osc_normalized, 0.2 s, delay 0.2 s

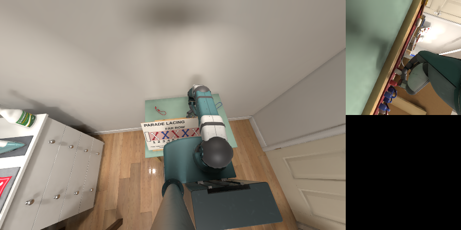R 400 -10 45, -62 65 -44, -72 -69 -1, 0, tips 16 40 105, 19 50 107, 7 45 63. Base. Head -6 63. Camera 2 167 965, 45 -4 -89, -10 -100 0

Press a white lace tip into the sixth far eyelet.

[0.005, -0.007, 0.020, 0.000, 0.000, 0.000, 0.86, -0.007, -0.055, 0.017, -0.012, 0.061, 0.011, 0.000, -0.002, 0.033, 0.000, 0.000, 0.000, 0.000, 0.000]
